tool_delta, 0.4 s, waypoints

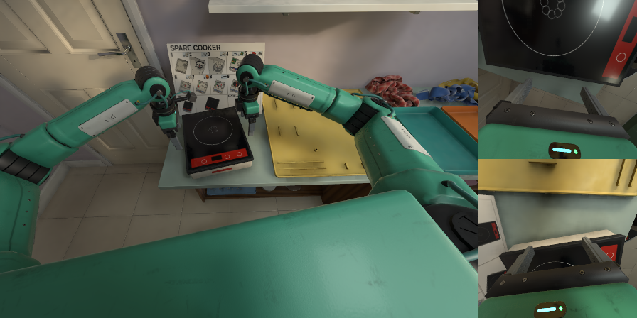R 33 459 477, 0 100 0, 24 0 -97, 100. L -231 456 406, 0 100 1, 25 0 -97, 100. Base. Camera 1360, 0 84 55, 100 0 0

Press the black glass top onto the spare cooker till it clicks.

R508524429500500500500 L482524429 B500500500
